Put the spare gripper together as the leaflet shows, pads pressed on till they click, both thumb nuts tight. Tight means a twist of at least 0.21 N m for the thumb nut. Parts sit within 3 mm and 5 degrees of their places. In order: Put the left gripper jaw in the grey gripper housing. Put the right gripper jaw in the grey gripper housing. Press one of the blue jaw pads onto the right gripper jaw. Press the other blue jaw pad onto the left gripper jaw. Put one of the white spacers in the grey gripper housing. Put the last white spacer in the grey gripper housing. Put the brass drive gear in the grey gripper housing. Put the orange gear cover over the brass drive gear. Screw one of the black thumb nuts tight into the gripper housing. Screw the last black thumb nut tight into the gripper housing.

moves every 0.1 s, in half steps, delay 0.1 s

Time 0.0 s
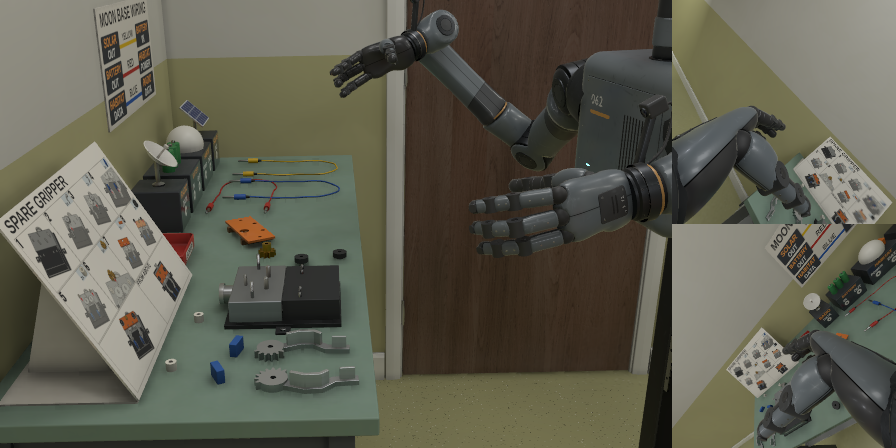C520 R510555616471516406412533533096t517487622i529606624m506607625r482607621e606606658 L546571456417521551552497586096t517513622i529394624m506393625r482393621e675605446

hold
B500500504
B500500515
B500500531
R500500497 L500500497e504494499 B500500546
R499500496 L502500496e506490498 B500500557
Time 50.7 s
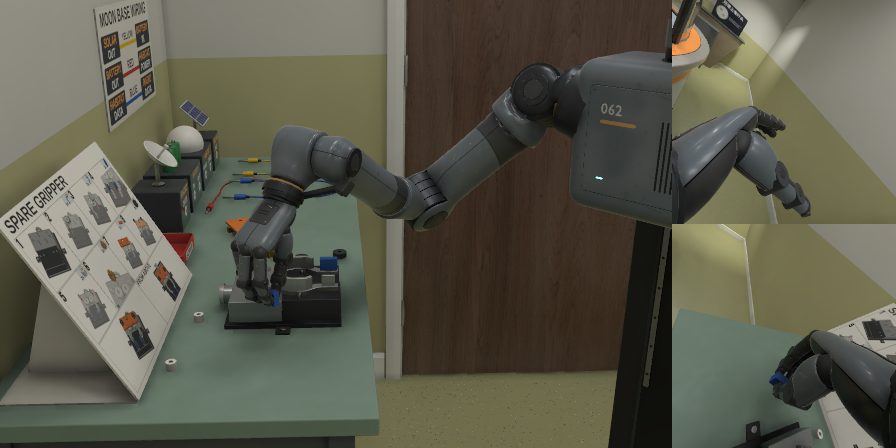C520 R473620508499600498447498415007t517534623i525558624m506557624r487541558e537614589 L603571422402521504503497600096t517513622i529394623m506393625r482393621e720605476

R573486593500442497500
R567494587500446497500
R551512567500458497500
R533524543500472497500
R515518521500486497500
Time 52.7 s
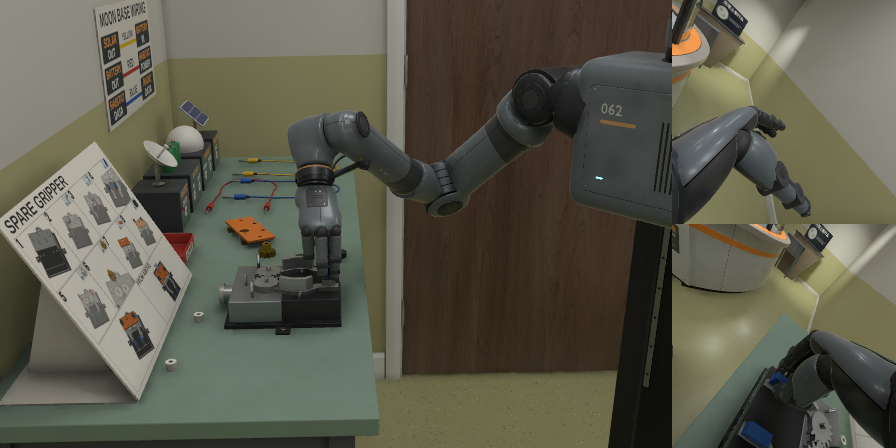C520 R493624534501600499505499400007t517534623i525558624m506557624r486542556e549615610 L603571422402522504503497600096t517513622i529394623m506393625r482393621e720605476

R502504499501500502500t503520493i499490497m500491496r500500501
R500508500t505530487i499484494m500486493
R501512502503500500500t505531486i499484493
R501514502i499483493m500485492
R500516500
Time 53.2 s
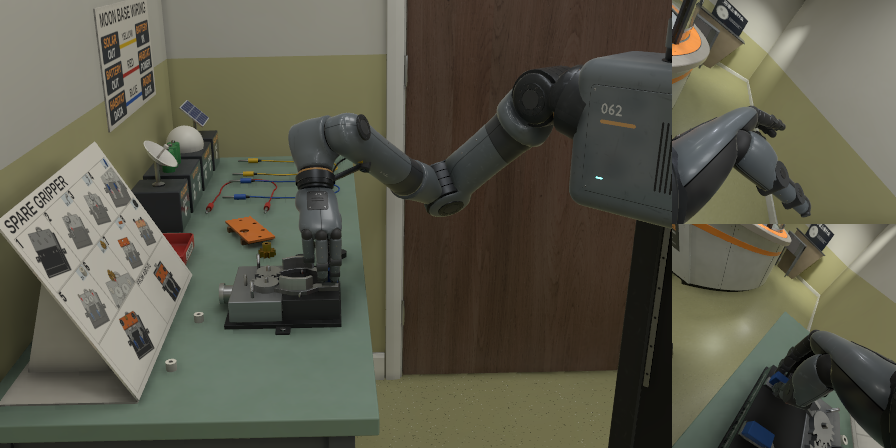C520 R493625534500600500505500400006t517535623i524558625m506557624r487542557e549615610 L603571422402522504503497600096t517513622i529394623m506393625r482393621e720605476

R500516500r500501499
R501518502
R500524500
R500524500
hold
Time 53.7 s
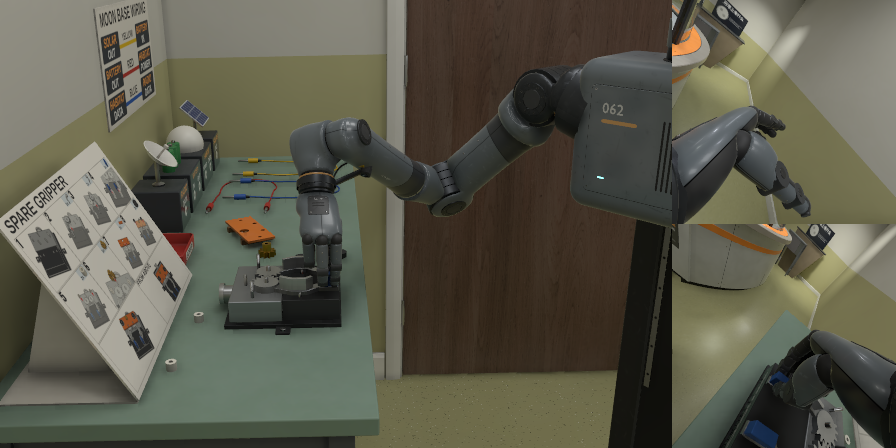C520 R493627534499600500505500400006t517535623i524557624m506557623r486543556e550615610 L604571422402521504503497600096t517513622i529394623m506393625r482393621e720605476

R500514500
R500504500
R500496500t504531485
R501490502
R501488502
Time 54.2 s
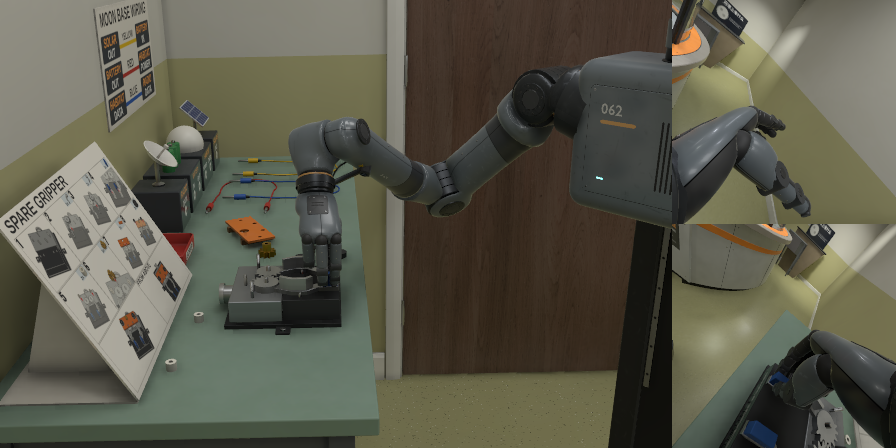C520 R493627534500600501505501400006t517535623i524557624m506557624r486543556e549615610 L603571422402522504503497600096t517513622i529394623m506393625r482393621e720605476

hold
hold
hold
R502502499
R502506499
hold
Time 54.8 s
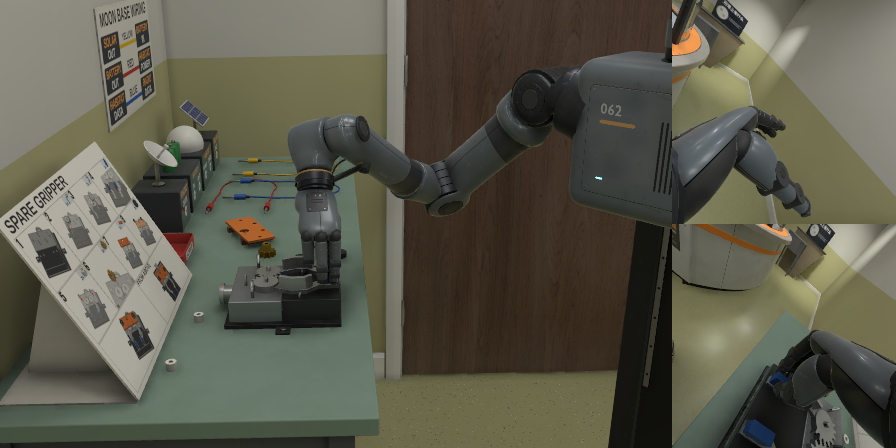C520 R493626534501600501505501400006t516535623i524558624m506557624r486543556e549615610 L603571422402522504503497600096t517513622i529394623m506393625r482393621e720605476

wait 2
Rt502516494i499491497m500492496
Rt499500500i500499500m500499500
Rt500499500i500501500m500501500
R500494500t500499500i500502500m500502500
R500486500t500499500i500503500m500502500
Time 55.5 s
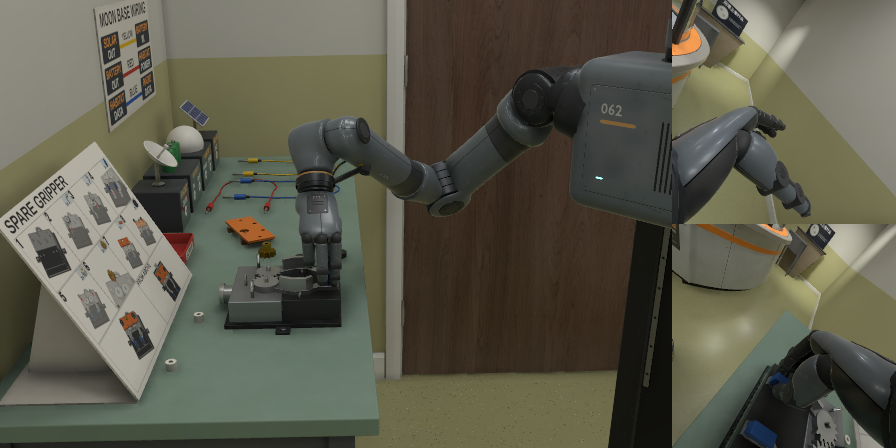C520 R493627534500600501505501400009t516532623i525558625m506558624r486543556e549615610 L603571422402522504503497600096t517513622i529394623m506393625r482393621e720605476

R499478498500500503500t500499500i500503500m500503500
R484464487493504511500t500493500i501507500m500507500r500498504
R467454473487510522500t501494500m500507500r500499505
R445468452479516534500t501496500r500499505
R423490436472522542500r500499506
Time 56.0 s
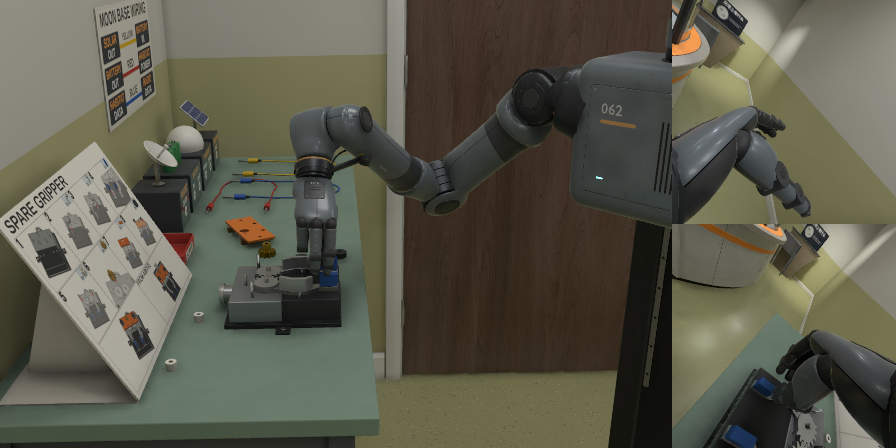C520 R489619531492600496501496400021t516528623i525565625m506565624r487542559e547614609 L603571422402521504503497600096t517513622i529394623m506393625r482393621e720605476

R410500429474526535500e503526453
R407504426480526522500r500499504
R406510425482524510500
R404516426487524500500
R404522426497526487500r500500501
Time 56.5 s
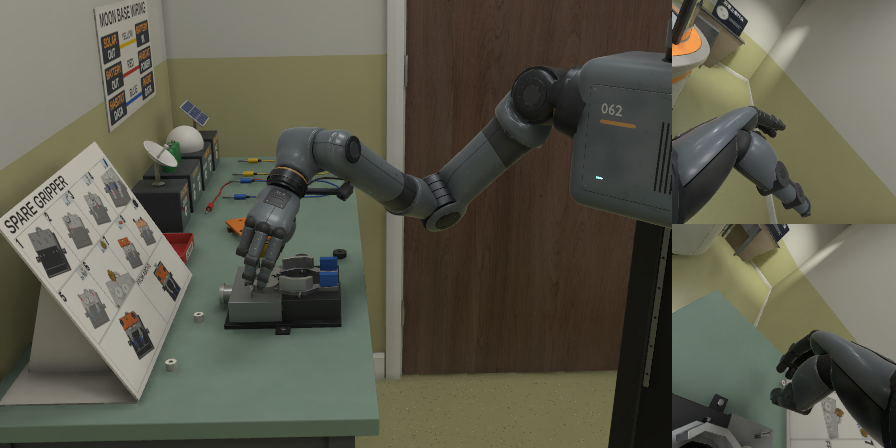C520 R465618512467592482483475405024t517527623i525567625m506567624r487541566e544618596 L603571422402522504503497600096t517513622i529394623m506393625r482393621e720605476

R406524428505526475500
R416522437511522470500
R430520447514518467500
R440522456514516467500
R456532469512512474500
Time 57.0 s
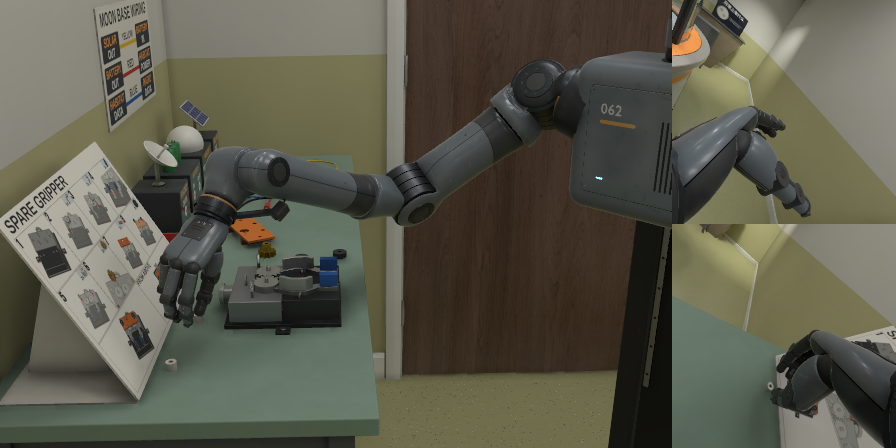C520 R442624495486599492459487410024t517527623i525567625m506567624r487541567e527603570 L603571422402522504503497600096t517513622i529394623m506393625r482393621e720605476

R472538482508508485500
R486526493505504493500
R496508498502502499500
hold
R501502502
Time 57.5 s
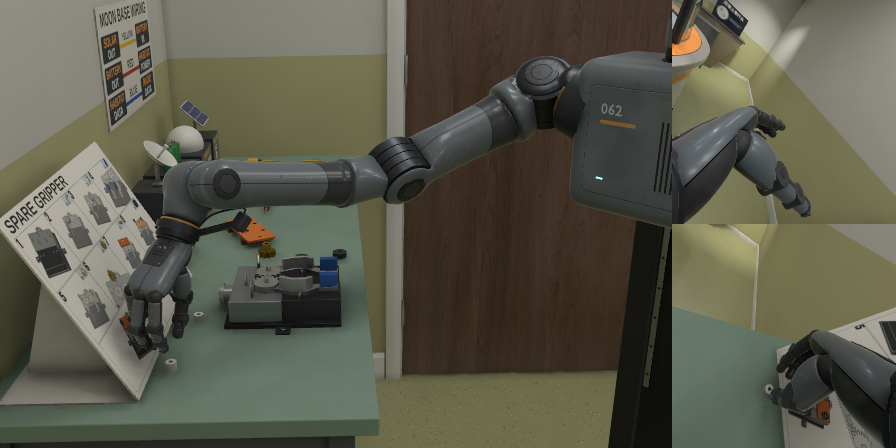C520 R436630490500600499453499412024t517527623i525567625m506567624r487541567e523589555 L603571422402522504503497600096t517513622i529394623m506393625r482393621e720605476

R501506502
R500514500
R500524500
R501534502
R503540503
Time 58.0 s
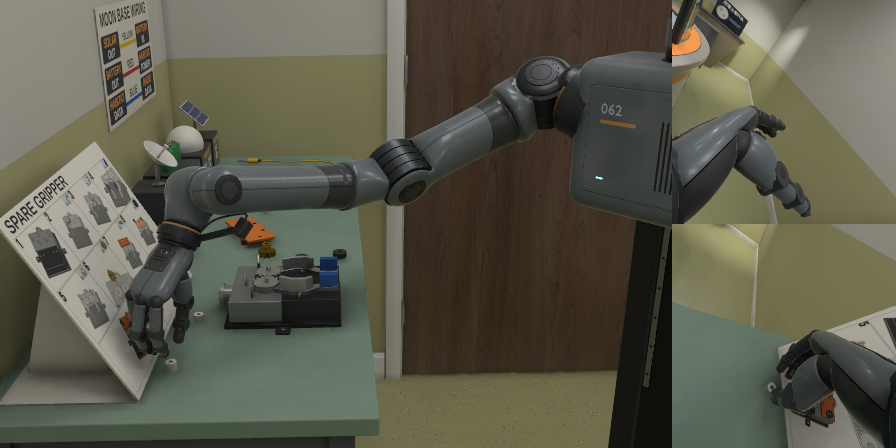C520 R436633490500600499453499412024t517527623i525567625m506567624r487541567e523590556 L603571422402522504503497600096t517513622i529394623m506393625r482393621e720605476

R501534502
R500524500
hold
R500502500
hold
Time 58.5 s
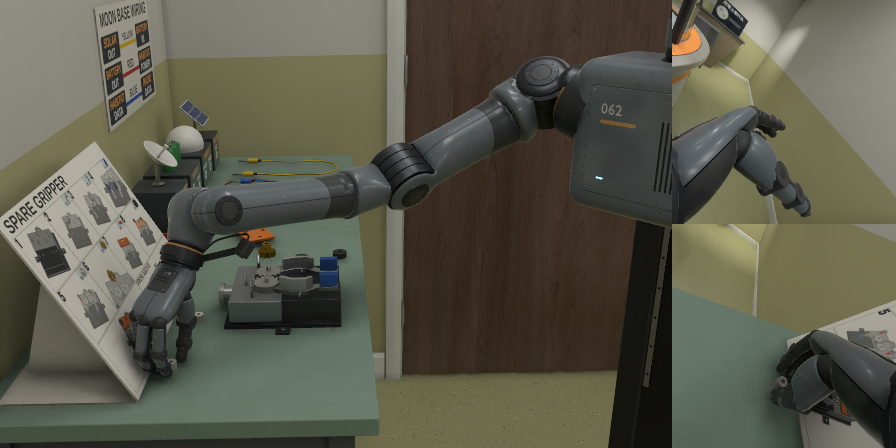C520 R436641490500600499453499412024t517527623i525567625m506567624r487541567e524592555 L603571422402522504503497600096t517513622i529394623m506393625r482393621e720605476

hold
hold
hold
Rt499500500
R498504501
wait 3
Rt500503500i500496499m500497500
Rt500504500i499495500m500496500
Rm500495500
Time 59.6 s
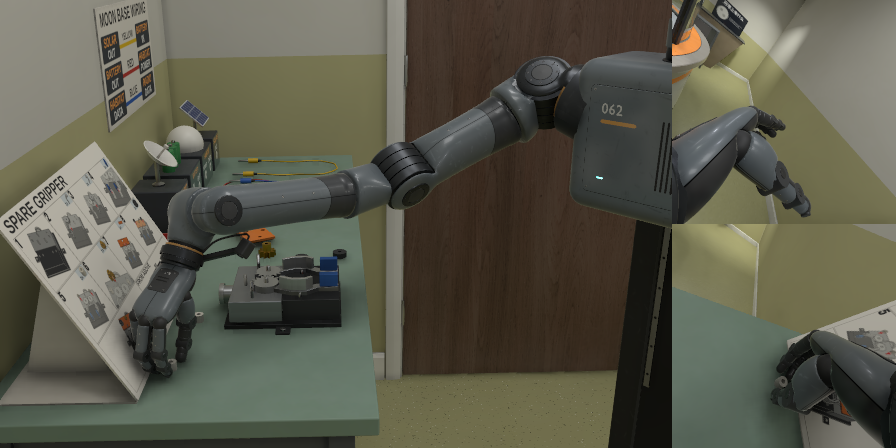C520 R436641490500600499453499412022t517527623i525565624m506565624r487541567e524591555 L604571422402521504503497600096t517513622i529394623m506393625r482393621e720605476

Rt500504500i500496500m500495500
Rt500504500i500495500m500495500
Rt500504500i500495500m500495500
Rt500505500i500495500m500495500
Rt500506500i499495500m500495500
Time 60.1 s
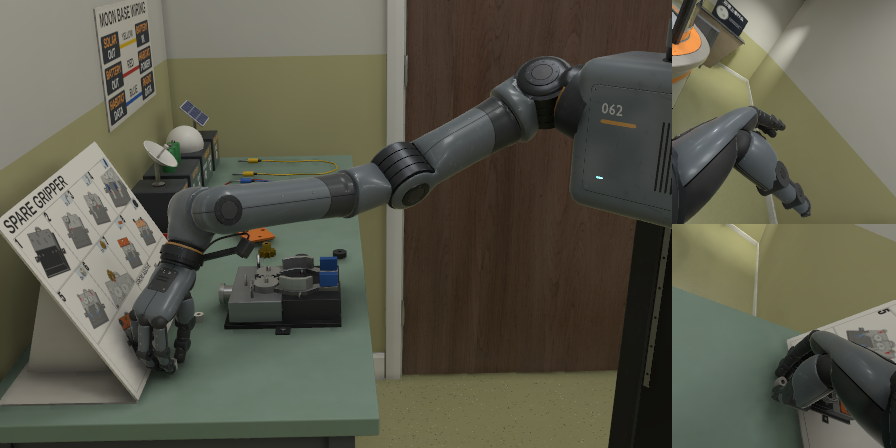C520 R436641491500600499453499412010t517531624i524558625m506557625r487541567e524591555 L604571422402521504503497600096t517513622i529394623m506393625r482393621e720605476

Rt500501500i499494500m500495500
Rt500504498i500498499m500499499
Rt501509497i500498498m500498498r500500499
R500504500t501514496i500497498m500497498r500500497
R500498500i500496498m500496498
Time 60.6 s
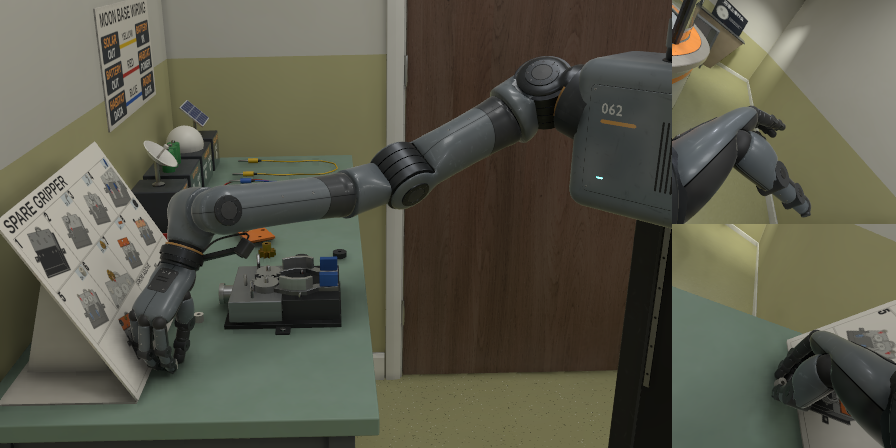C520 R436641491500600499453499412008t517532624i524556625m506556624r487541566e524591554 L604571422402521504503497600096t517513622i529394623m506393625r482393621e720605476

R500484500t501511497r500500497
R503468500497502503500i500494498r500500497
R512456511492508512500
R519452523487512522500r500500497
R525456534482518525500
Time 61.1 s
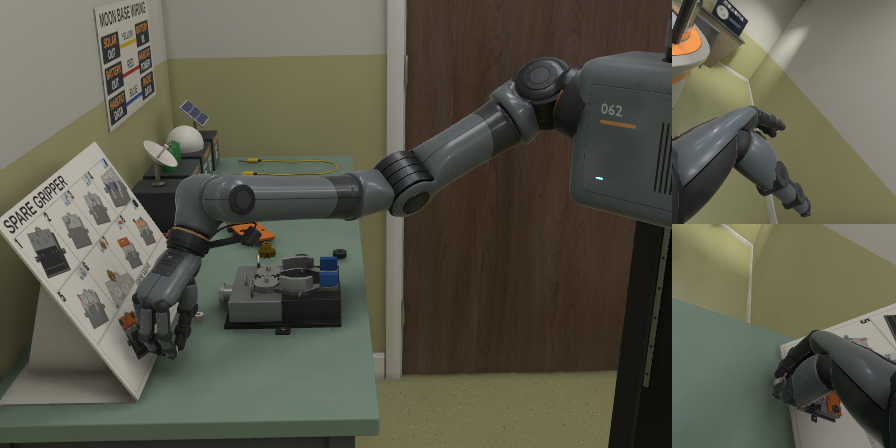C520 R437634492494600496449493414007t517534623i524557625m506556625r487541562e525596560 L603571421402522504503496600096t517513622i529394623m506393625r482393621e720605476

R536464543477526532500r500500497e565594578
R548470554473534533500
R556464570477542522500
R560458581481548505500r500501498
R556462583490552488500
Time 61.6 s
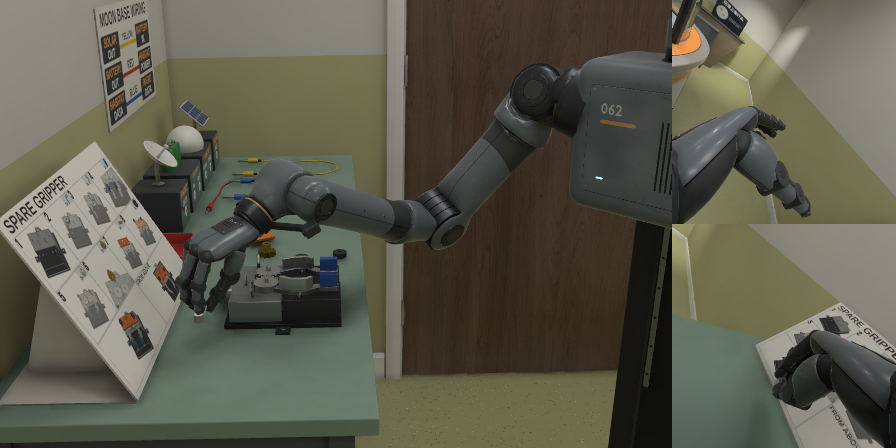C520 R450622509466593483428463441007t517534623i524557625m506556625r487541558e547623581 L603571422402521504503497600096t517513622i529394623m506393625r482393621e720605476

R551472577498550473500
R541482565506544461500m500495497r500501499
R531496552511536457500
R521512537512524464500
R514524523509516474500
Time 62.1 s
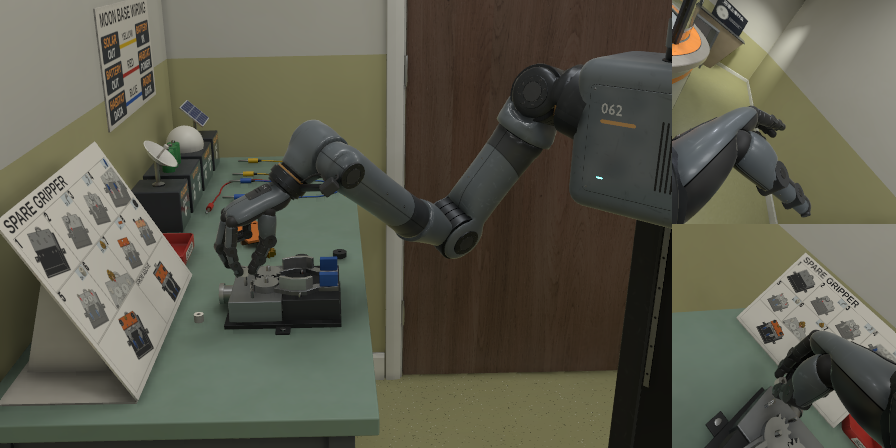C520 R461619526491600495405490470006t517533623i524556625m506556624r486542556e549624579 L603571422402521504503497600096t517513622i529394623m506393625r482393621e720605476

R506516510
R503504503502502496500
hold
hold
R497504500503500500500
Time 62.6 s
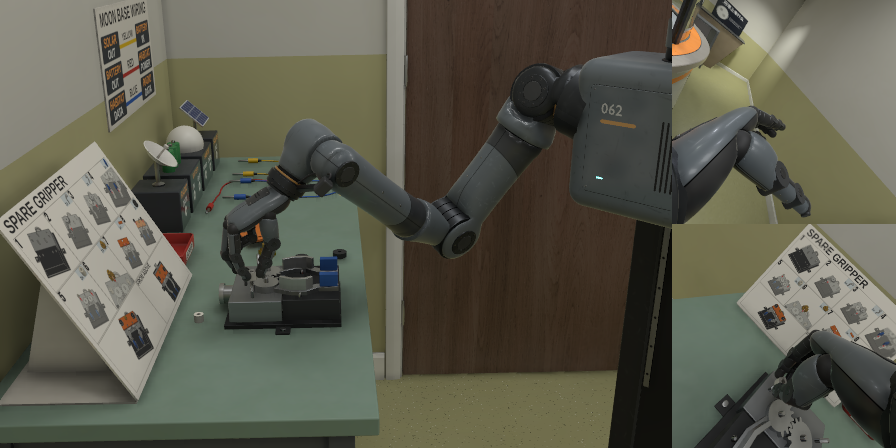C520 R462621527497600497404497474006t517533623i524556625m506556624r486542556e548624578 L603571422402521504503497600096t517513622i529394623m506393625r482393621e720605476

R496506501
R497506500503500500500
R500506500
R500504500
R500506500
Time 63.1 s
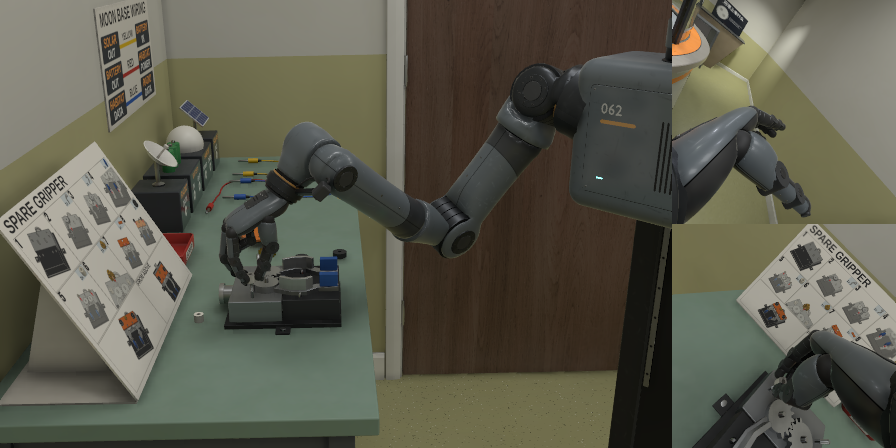C520 R461623527497600499404497474006t517533623i524556625m506556624r486542556e548623578 L603571422402522504503497600096t517513622i529394623m506393625r482393621e720605476

R500508500
R500508500
R500504500
R500502500
hold
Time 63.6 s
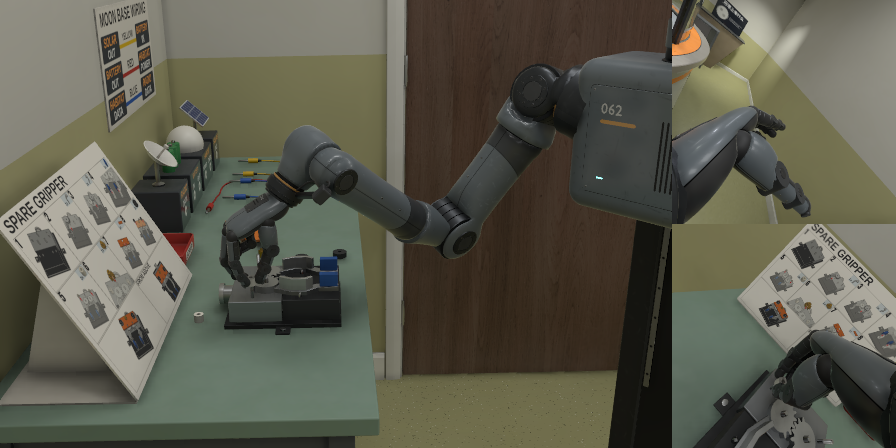C520 R462624527497600499404497474006t517533623i524556625m506556624r486542556e548624578 L603571422402522504503497600096t517513622i529394623m506393625r482393621e720605476

hold
R500506500498498501500
R500514500
R500518500
R500518500
R500518500
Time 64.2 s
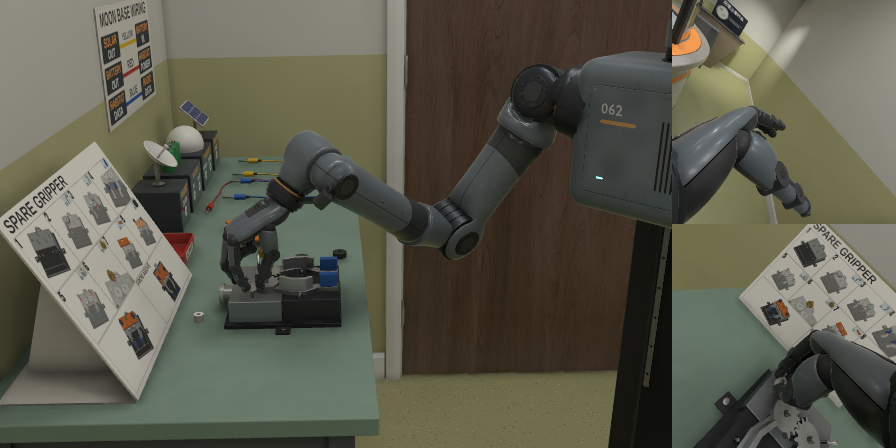C520 R462627527497600499404496473006t517533623i524556625m506556624r486542556e550625579 L603571422402521504503497600096t517513622i529394623m506393625r482393621e720605476

R500516500
R500512500
R500506500
hold
hold
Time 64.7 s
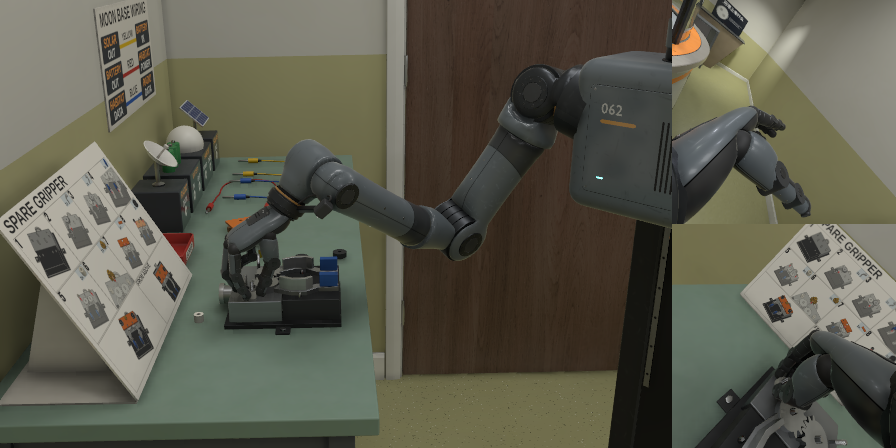C520 R462630527496600499404496473006t517533623i524556625m506556624r486542556e551625579 L604571422402521504503497600096t517513622i529394623m506393625r482393621e720605476

Rt500507498i500495498m500497499
R500502500t500502500i500498500m500499500
R500498500t500499500i500501500m500501500
R500496500t500499500i500501500
R500488500t500498500i500502500m500502500
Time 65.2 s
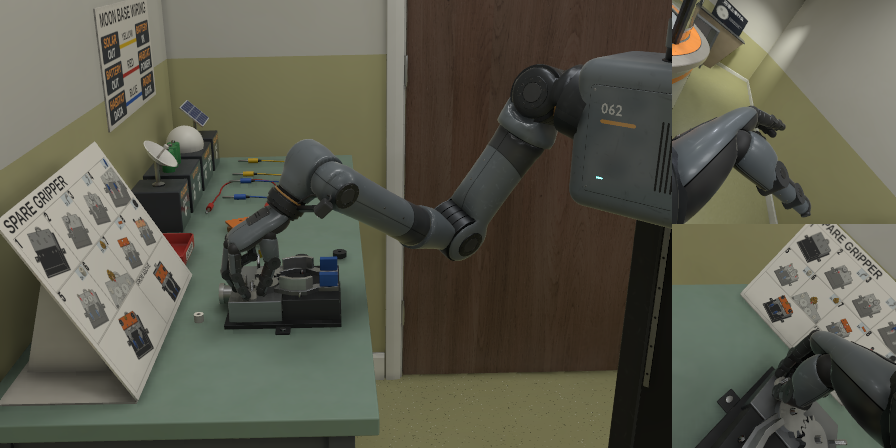C520 R462629527497600499404496473009t517532624i524557625m506557624r486542556e551625579 L603571422402522504503497600096t517513622i529394623m506393625r482393621e720605476

R498480501500498500500t500498500i500503500m500502500
R493462501500488503500t500494500i501508500m500508500r500499502
R483448501499474506500t500494500i501508500m500508500r500499505
R471460503499456511500t500496500m500507500r500499505
R461484504500440513500t500499500r500499505
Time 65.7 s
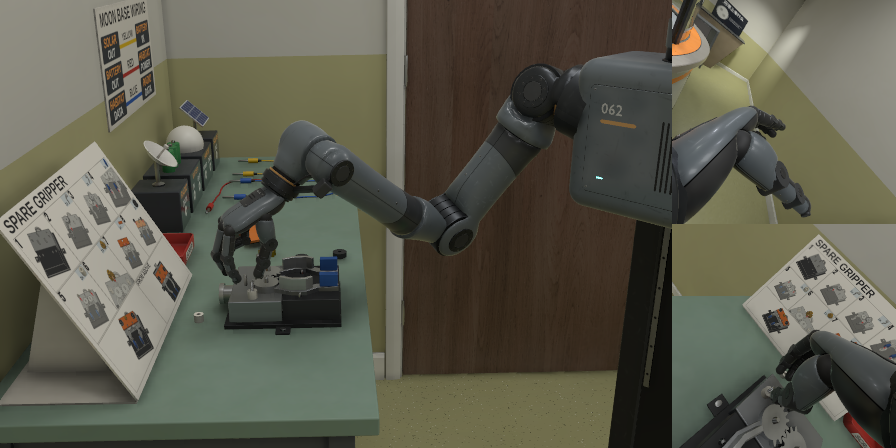C520 R459620527494600498409493460023t517526624i525565625m506565624r487541559e547623580 L603571422402521504503497600096t517513622i529394623m506393625r482393621e720605476

R455500506503434510500t500501500r500499505
R453502503505432506500r500499505
R453506503507430502500
R451510504507432496500
R451520504507436489500
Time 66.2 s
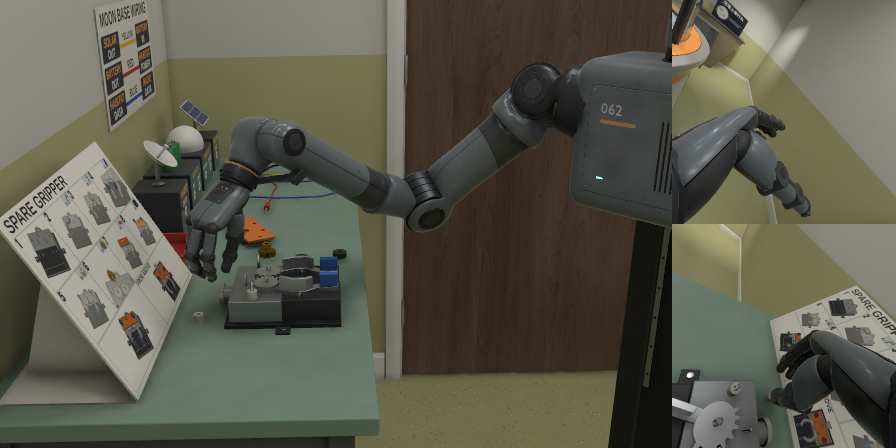C520 R447621528489599497450492414024t517526624i525567625m506567624r487540566e536613586 L603571422402521504503497600096t517513622i529394623m506393625r482393621e720605476

R457530505507442486500
R470542504504458489500
R484546503502476493500
R494532502502490496500
hold
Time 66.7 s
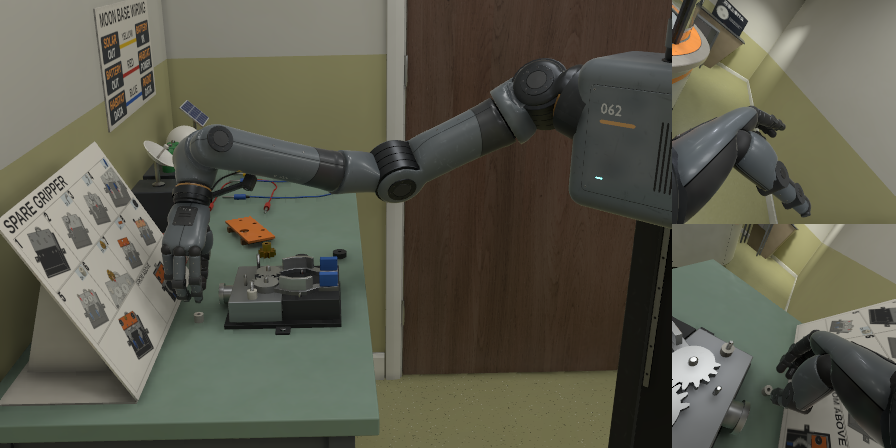C520 R439631528500600499487499401024t517527624i525567625m506567624r487540566e523596578 L603571422402522504503497600096t517513622i529394623m506393625r482393621e720605476

hold
R500500500
R500502500
R500512500
R500522500
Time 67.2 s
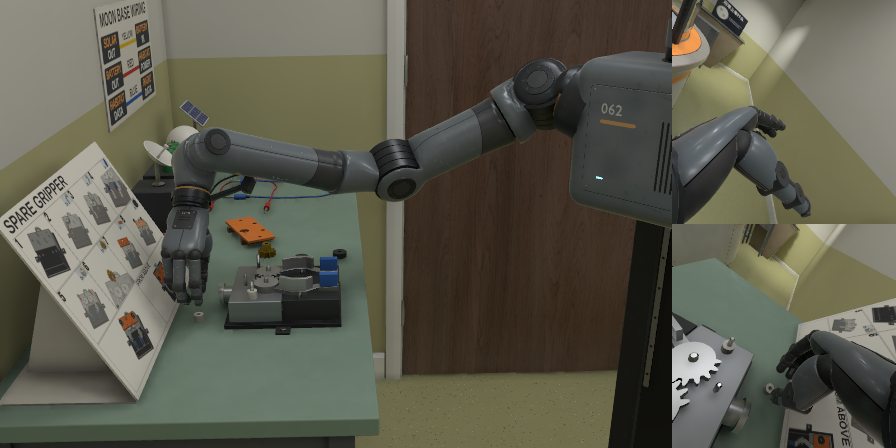C520 R439631528500600499487499401024t517527624i525567625m506567624r487540566e523596577 L603571422402522504503497600096t517513622i529394623m506393625r482393621e720605476

R500534500
R500538500
R500534500
R500526500
R500514500
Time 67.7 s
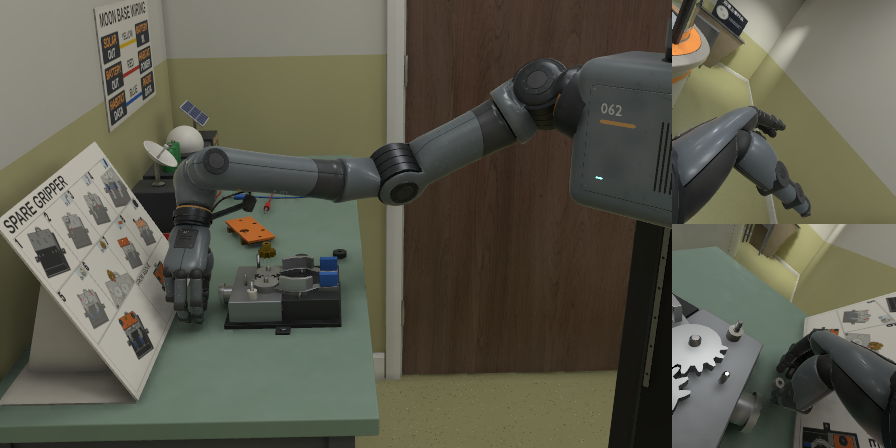C520 R439640528500600499487499401024t517527624i525567625m506567624r487540566e523597577 L603571422402522504503497600096t517513622i529394623m506393625r482393621e720605476

hold
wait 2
Rt500505500i499494500m500496500
hold
Rt500505500i499493500m500495500
Rt500505500i499493499m500495500
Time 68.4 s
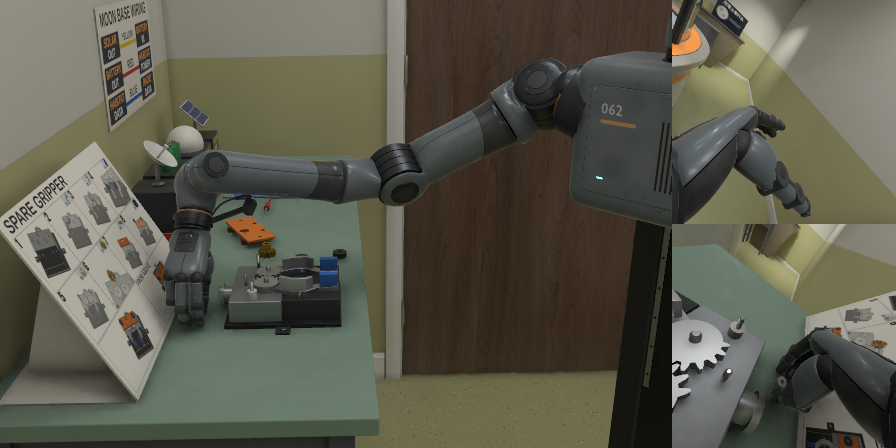C520 R439641528500600499487499401016t517530624i525562625m506564624r487540566e524597576 L603571422402521504503497600096t517513622i529394623m506393625r482393621e720605476

Rt500505500i499493499m500495500
Rt500505500i499494500m500495500
Rt500501500i500499500m500495500
Rt500504498i500499499m500499499
Rt501508497i500497498m500498498r500500499
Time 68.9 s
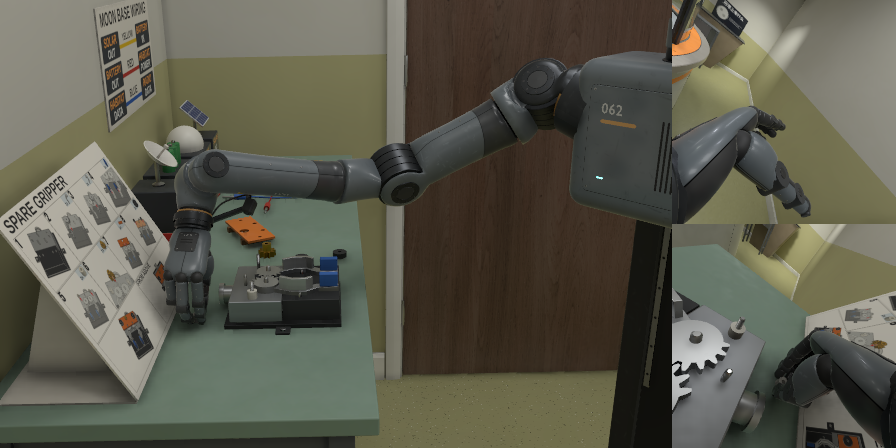C520 R439641528500600499487499401009t517533624i524557625m506558625r487540566e524597576 L604571422402521504503497600096t517513622i529394623m506393625r482393621e720605476

Rt501512496i500495498m500497498r500500497
R500492500t501510497
R500476500t501509498r500500497
R505450506498506507500m500496498r500500497
R516424516493514516500
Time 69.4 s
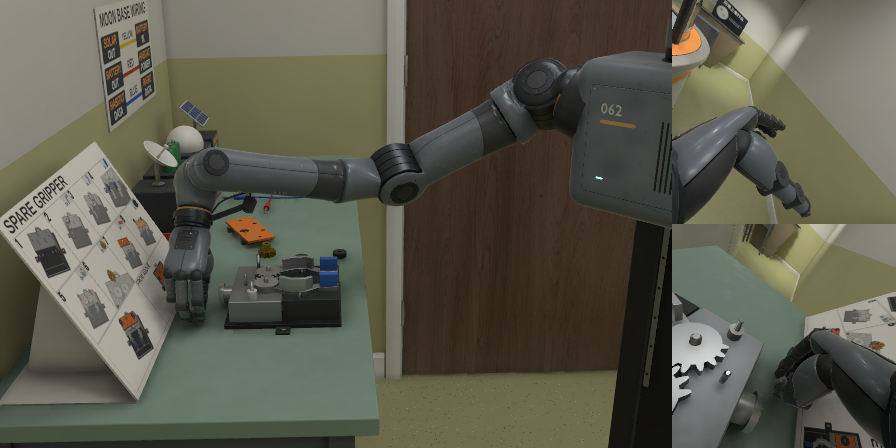C520 R439639529500600499487499401007t516535623i524557625m506559624r487540563e523597577 L603571422402522504503497600096t517513622i529394623m506393625r482393621e720605476

R531418531489522525500t502510497r500500497e550564563
R543430545487532529500i500494498m500496498r500500497
R552448559486542527500
R559466571487552513500t501510497r500501498
R561482576489558493500
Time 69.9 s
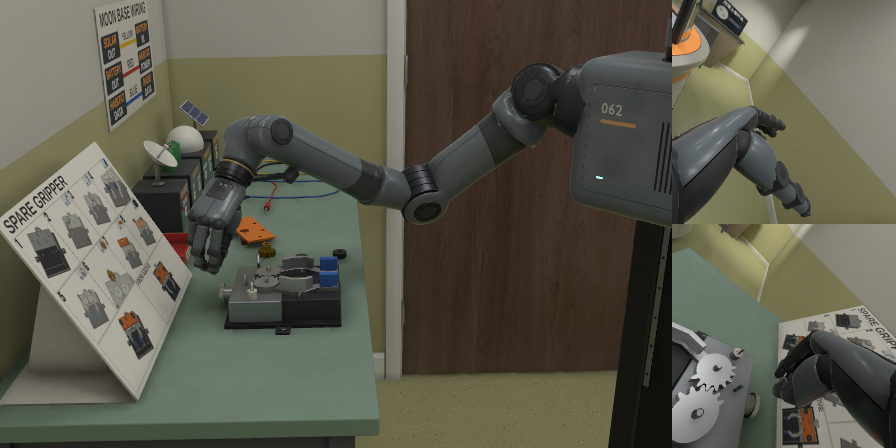C520 R447620538477597493464485408007t517535623i524557625m506559624r487540559e539614593 L603571422402522504503497600096t517513622i529394623m506393625r482393621e720605476

R553490570495554475500
R540496558499544464500r500501499
R525510539500530469500
R513522525502518477500
R507518512503508487500
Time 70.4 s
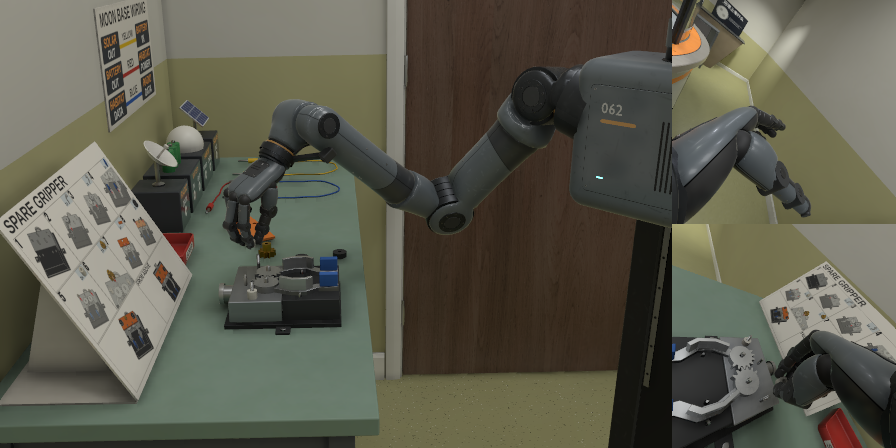C520 R460618554493600496427492432007t517535623i524557625m506559624r487542557e549620599 L603571422402521504503497600096t517513622i529394623m506393625r482393621e720605476

hold
hold
R500500500
hold
R501506502
R504510502e509510495
